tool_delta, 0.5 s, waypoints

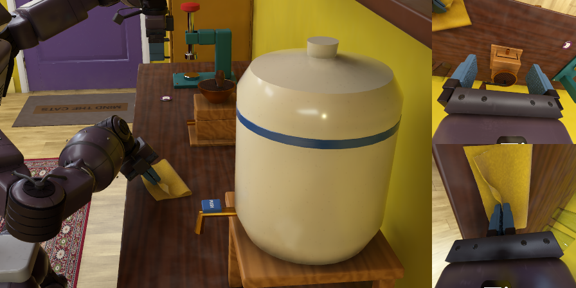R -160 698 1213, 51 83 24, 75 -56 35, 3. L -161 438 1457, 0 100 0, -10 0 100, 94. Camera 1617, 0 45 90, 100 0 0

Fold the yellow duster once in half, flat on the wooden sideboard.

R500504494500500500501 L500500500
